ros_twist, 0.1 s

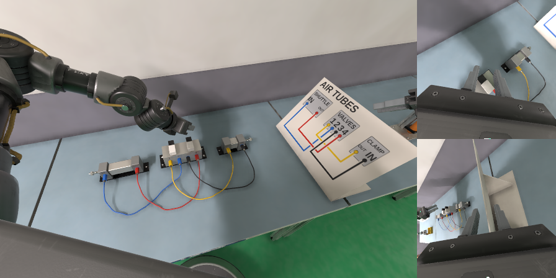R 701 -463 286, 37 63 -68, 39 -77 -50, 34. L 590 194 177, 61 -27 -74, -40 -92 0, 32. Base. Head 12 50. Camera 126 15 671, 64 13 -76, 20 -98 0

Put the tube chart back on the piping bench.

right_twist: {linear: {x: 0.034, y: 0.077, z: -0.075}, angular: {x: 0.00, y: 0.00, z: -0.04}}
right_gripper: {position: 0.021}
left_twist: {linear: {x: 0.000, y: 0.000, z: 0.000}, angular: {x: 0.00, y: 0.00, z: 0.00}}
left_gripper: {position: 0.032}
cmd_vel: {linear: {x: 0.000, y: 0.000}, angular: {z: 0.00}}
head: {pan: 0.00, tilt: 0.00}
